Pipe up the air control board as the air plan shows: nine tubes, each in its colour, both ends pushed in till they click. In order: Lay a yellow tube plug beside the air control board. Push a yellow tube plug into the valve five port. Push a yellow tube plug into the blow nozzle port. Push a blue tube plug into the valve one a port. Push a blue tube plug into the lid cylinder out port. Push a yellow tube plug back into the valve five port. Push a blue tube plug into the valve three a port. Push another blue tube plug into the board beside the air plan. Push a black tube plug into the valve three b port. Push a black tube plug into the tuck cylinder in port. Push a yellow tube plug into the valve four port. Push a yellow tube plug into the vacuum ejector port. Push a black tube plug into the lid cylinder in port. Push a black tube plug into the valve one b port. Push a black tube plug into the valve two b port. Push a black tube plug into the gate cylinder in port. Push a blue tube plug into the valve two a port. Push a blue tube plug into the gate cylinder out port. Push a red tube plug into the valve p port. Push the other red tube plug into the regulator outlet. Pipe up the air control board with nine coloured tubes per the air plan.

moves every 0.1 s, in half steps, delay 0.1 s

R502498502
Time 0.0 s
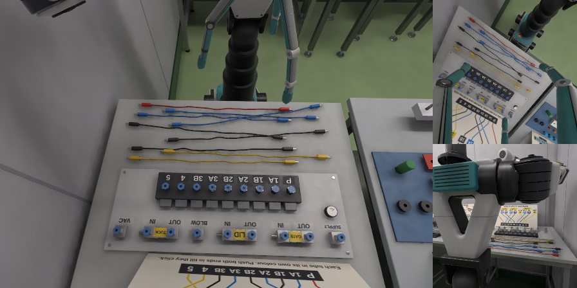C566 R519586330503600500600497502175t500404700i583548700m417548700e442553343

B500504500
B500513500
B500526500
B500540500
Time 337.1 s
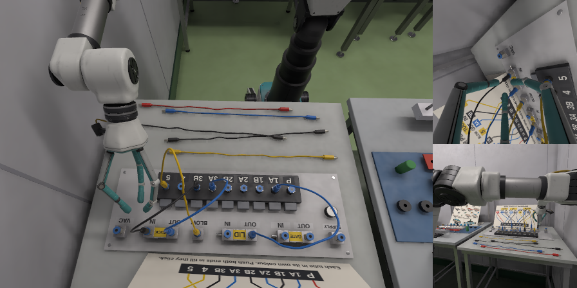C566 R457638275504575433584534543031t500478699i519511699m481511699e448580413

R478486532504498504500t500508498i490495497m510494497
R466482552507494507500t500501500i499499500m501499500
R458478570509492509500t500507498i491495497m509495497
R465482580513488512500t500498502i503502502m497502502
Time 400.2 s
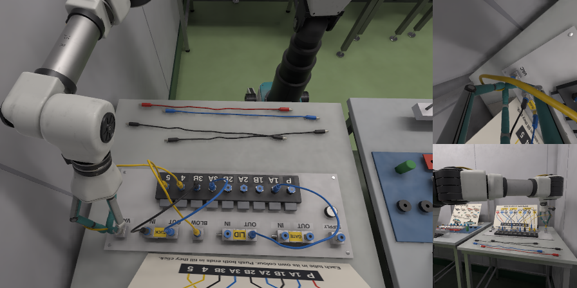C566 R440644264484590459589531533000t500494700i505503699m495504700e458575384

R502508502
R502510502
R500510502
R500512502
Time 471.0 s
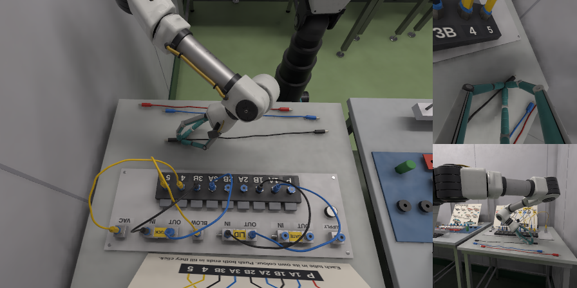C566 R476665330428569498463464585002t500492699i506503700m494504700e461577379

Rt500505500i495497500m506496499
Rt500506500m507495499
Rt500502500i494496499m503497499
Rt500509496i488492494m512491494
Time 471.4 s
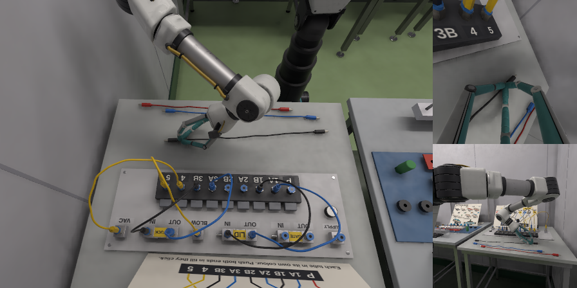C566 R476665330427569498463464586000t500494700i505504701m495505701e461577379

Rt500517493i479487489m522485489
Rt500523490i472483484m529482484
Ri473483485m528482485
hold
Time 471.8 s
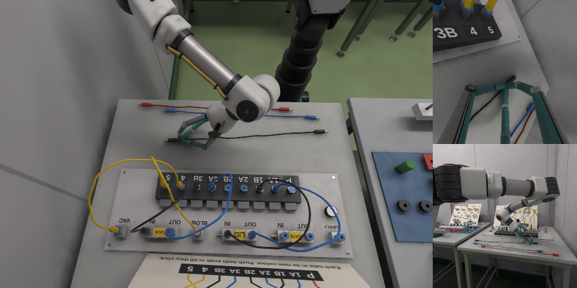C566 R476665330427569498463464586000t500495700i503503701m496504701e461577379

R500498504
R502488504
R502478504
R504470502t500520492i476485487m525484487
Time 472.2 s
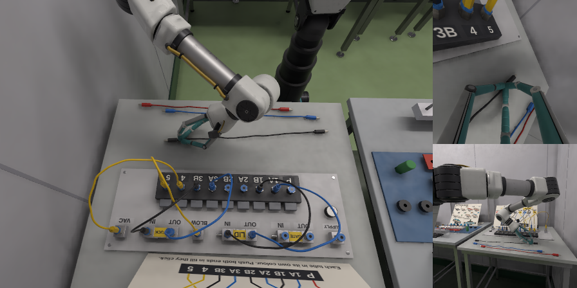C566 R476665330428569498463464585000t500495700i503503700m496504701e461577380

R506468503t500514495i484490492m518488492
R506468503t500511496i487491494m515489493
R506468503
R504466502t500512496
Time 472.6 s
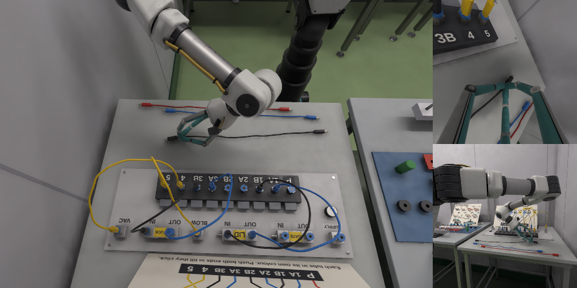C566 R476660331428569498463464585000t500495700i503503700m496504701e460575381

R504472502
R504480502
hold
hold
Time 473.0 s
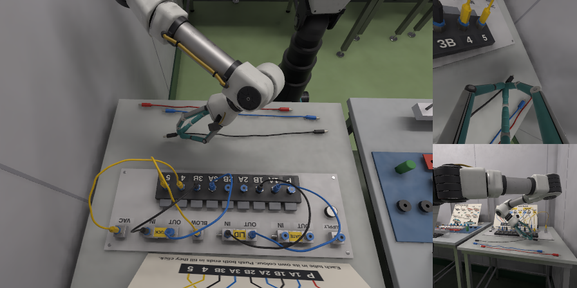C566 R477656331428569498463464585000t500494700i503503700m496504701e460574381

hold
R502498502500500502500
hold
hold
hold
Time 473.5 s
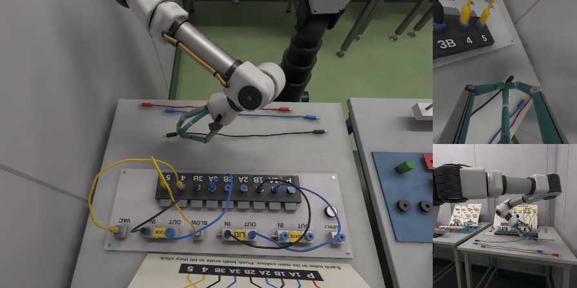C566 R477656331427569498463463585000t500494700i503503700m496504701e460574381

R502490500496504498500
R504482498493510493500
R504472498487516486500
R504464498484520484500
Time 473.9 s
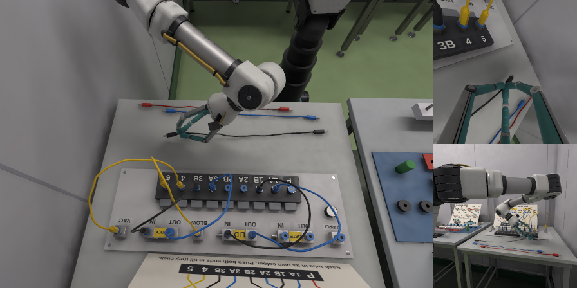C566 R477655330428569498464465587000t500494700i503503700m496504701e460574382

R506458499482522482500
R508456497480526480500
R511456495478528477500
R511458493476528477500
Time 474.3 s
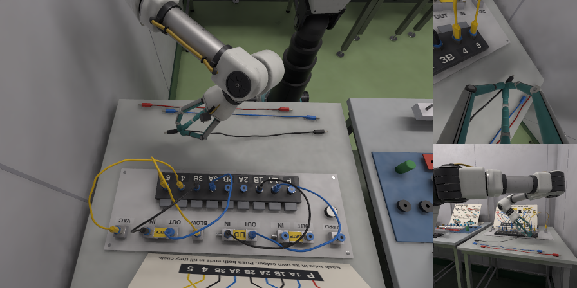C566 R478649330435576500472477593000t500494700i503503700m496504701e457572386

R511462495476528479500
R513466495476526479500
R515470496478528477500
R517472496478528477500
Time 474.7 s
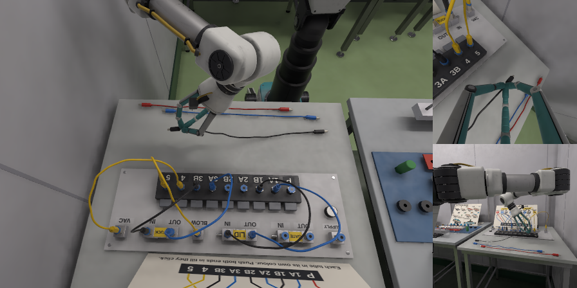C566 R480643328447585498488495599000t500494700i503503700m496505701e454571393

R515474496476528477500
R515476494476526479500
R515476494476526477500
R517478494478528477500
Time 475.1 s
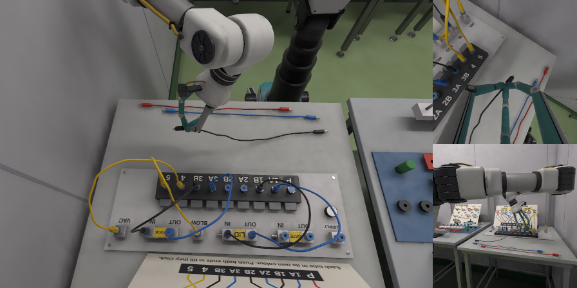C566 R483640327458591494504508600000t500494700i503503700m496505701e452571398

R519478494478528477500
R519480494476528477500
R521480494476528477500
R519480494476528477500
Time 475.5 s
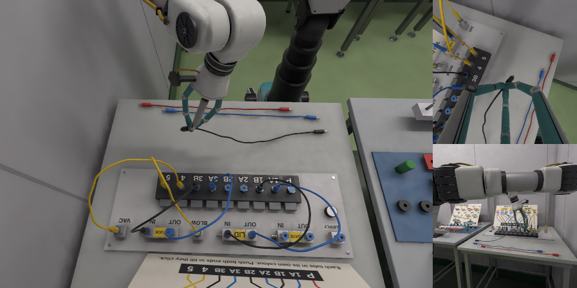C566 R487637325469594488522519596000t500494700i503502700m496505701e450571403

R521482492478528477500
R521484490476526479500m515489493
R523486489476526479500
R525488489476526477500
